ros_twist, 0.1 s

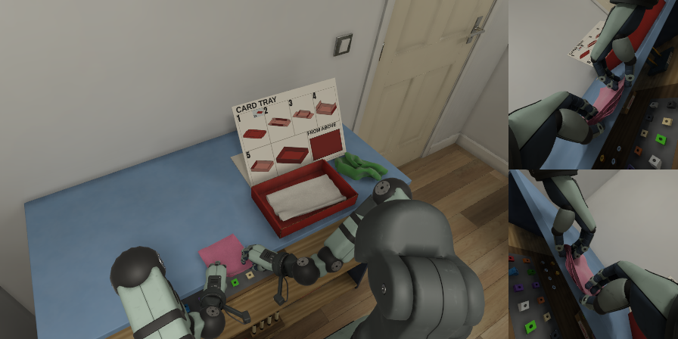R 465 -31 7, 42 23 -88, 77 43 48, 12, tips 13 28 104, 17 51 105, 3 53 105, -11 50 102. L 464 55 7, 43 -21 -88, -79 39 -47, 6, tips 14 -33 102, 18 -51 105, 3 -53 105, -11 -49 102. Base. Camera 8 190 911, 63 -33 -71, -46 -89 0

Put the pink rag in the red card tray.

right_twist: {linear: {x: -0.004, y: 0.003, z: 0.003}, angular: {x: 0.00, y: 0.00, z: 0.00}}
right_gripper: {position: 0.000}
right_thumb: {thumb_x: 0.010, thumb_y: 0.059, thumb_z: -0.022}
right_index: {index_x: 0.000, index_y: -0.019, index_z: -0.013}
right_middle: {middle_x: 0.000, middle_y: -0.015, middle_z: -0.001}
right_ring: {ring_x: 0.000, ring_y: 0.000, ring_z: 0.000}
left_twist: {linear: {x: -0.014, y: -0.003, z: 0.009}, angular: {x: 0.00, y: 0.00, z: 0.00}}
left_gripper: {position: 0.000}
left_thumb: {thumb_x: 0.000, thumb_y: 0.000, thumb_z: 0.000}
left_index: {index_x: 0.000, index_y: 0.014, index_z: -0.002}
left_middle: {middle_x: 0.000, middle_y: 0.019, middle_z: -0.007}
left_ring: {ring_x: 0.000, ring_y: 0.011, ring_z: 0.001}
cmd_vel: {linear: {x: 0.000, y: 0.000}, angular: {z: 0.00}}
